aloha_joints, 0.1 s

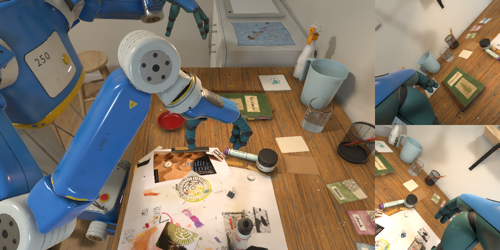R joints 45 46 -7 109 53 -102 21, 588 -240 237, -1 -1 -100, 97 24 -1, 70, tips 15 4 125, 21 88 126, 4 90 125. L joints 48 53 -13 133 58 -115 57, 480 192 259, 0 0 -100, -100 0 0, 96, tips 15 12 123, 24 -105 124, 6 -106 125. Torso joints 505. Base. Camera 582 -557 598, -10 70 -70, 99 12 -2
[0.843, 0.925, -0.236, 2.323, 1.020, -2.013, 0.999, 1.00, 0.015, 0.012, 0.123, 0.024, -0.105, 0.124, 0.006, -0.106, 0.125, 0.783, 0.806, -0.125, 1.908, 0.919, -1.785, 0.375, 0.73, 0.015, 0.004, 0.125, 0.021, 0.088, 0.126, 0.004, 0.090, 0.125, 0.505, 0.000, 0.000, 0.000]

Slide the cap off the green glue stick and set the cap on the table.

[0.846, 0.925, -0.235, 2.321, 1.022, -2.014, 0.998, 1.00, 0.015, 0.012, 0.123, 0.024, -0.106, 0.124, 0.006, -0.106, 0.125, 0.786, 0.790, -0.188, 1.851, 0.982, -1.672, 0.249, 0.55, 0.015, 0.012, 0.124, 0.021, 0.083, 0.126, 0.004, 0.083, 0.125, 0.504, 0.000, 0.000, 0.000]
